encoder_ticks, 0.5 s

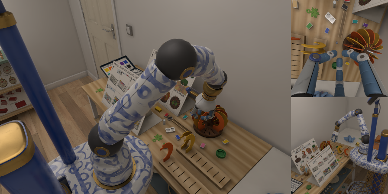R joints 42 35 42 107 -10 43 17, 517 -8 184, 8 26 -96, 96 -28 0, 15, tips 0 -15 146, 13 7 146, -13 8 146. Torso joints 590. Base. Camera -58 -426 821, 44 67 -60, 80 -59 -6
2525,2443,2526,3270,1932,2536,2246,15,0,-15,146,13,7,146,-13,8,146,590,0,0,2048

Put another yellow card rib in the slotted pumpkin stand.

2557,2484,2574,3232,1884,2628,2045,15,0,-15,146,14,7,146,-12,8,146,590,0,0,2048
